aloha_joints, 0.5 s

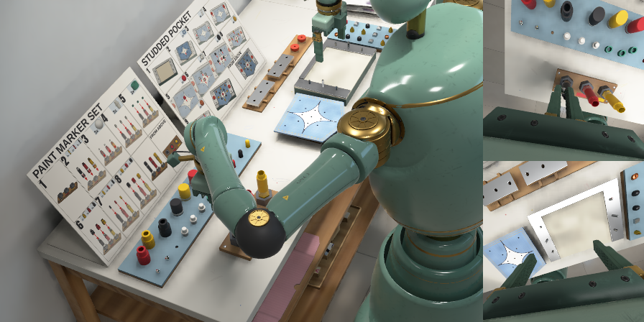R joints 103 54 -90 115 126 -110 96, 466 -242 143, 0 0 -100, 0 -100 0, 110. L joints 99 88 -86 126 127 -112 84, 380 401 148, 1 1 -100, 17 -98 -1, 10. Torso joints 250. Base. Camera -441 1212 1379, 48 -54 -69, -81 -58 -11
[1.731, 1.533, -1.499, 2.193, 2.209, -1.947, 1.468, 0.09, 1.789, 0.947, -1.578, 2.002, 2.200, -1.916, 1.673, 1.00, 0.250, 0.000, 0.000, 0.000]

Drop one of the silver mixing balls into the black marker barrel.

[1.681, 1.564, -1.522, 2.308, 2.136, -1.871, 1.514, 0.00, 1.790, 0.948, -1.578, 2.004, 2.199, -1.916, 1.673, 1.00, 0.250, 0.000, 0.000, 0.000]
